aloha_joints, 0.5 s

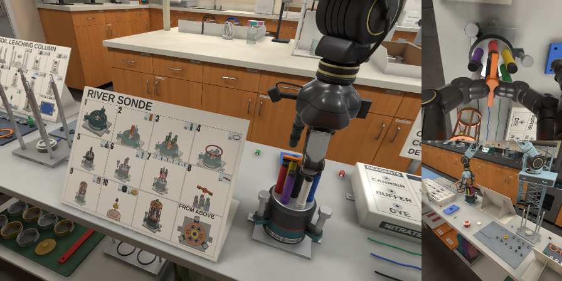R joints 55 40 -4 100 4 40 -47, 423 -580 194, 0 0 -100, 97 -24 0, 2, tips 0 -14 156, 30 94 177, 0 11 158, -30 94 176. Torso joints 606. Base. Camera 3 -413 480, 86 6 -51, 11 -99 6
[0.961, 0.703, -0.069, 1.747, 0.072, 0.692, -0.828, 0.02, 0.000, -0.014, 0.156, 0.030, 0.094, 0.177, 0.000, 0.011, 0.158, -0.030, 0.094, 0.176, 0.606, 0.000, 0.000, 0.000]

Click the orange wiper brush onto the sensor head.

[0.952, 0.698, -0.072, 1.756, 0.069, 0.688, -0.819, 0.00, 0.000, -0.011, 0.155, 0.030, 0.098, 0.175, 0.000, 0.003, 0.156, -0.030, 0.099, 0.174, 0.606, 0.000, 0.000, -0.001]
